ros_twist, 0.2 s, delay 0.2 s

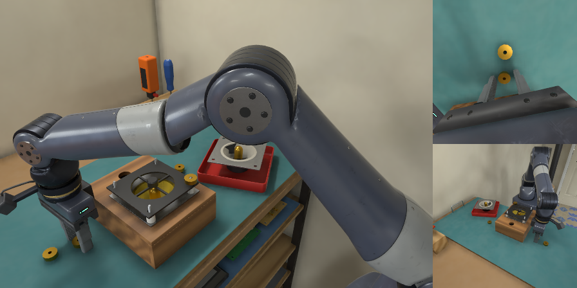R 560 326 27, 0 0 -100, 98 19 0, 40. Camera 67 421 511, 62 -58 -53, -68 -73 0

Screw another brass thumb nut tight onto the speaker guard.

twist: {linear: {x: 0.000, y: 0.000, z: -0.003}, angular: {x: 0.00, y: 0.00, z: 0.00}}
gripper: {position: 0.000}
